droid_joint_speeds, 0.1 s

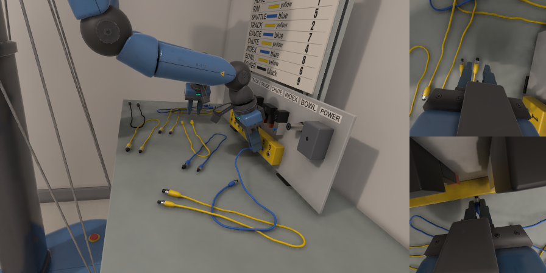R joints -6 13 70 -4 -58 8, 600 -168 70, 43 -1 -90, -1 -100 0, 13. L joints -16 12 70 -24 -88 104, 490 190 63, 4 42 -91, 100 -8 0, 28. Torso joints 826. Base. Camera 241 -778 362, 28 88 -38, 96 -26 12

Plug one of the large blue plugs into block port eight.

[0.01, 0.03, -0.04, 0.00, 0.01, -0.01, 1.00, 0.00, 0.00, 0.00, 0.00, 0.00, 0.00, 0.70, 0.000, 0.000, 0.000, 0.00]
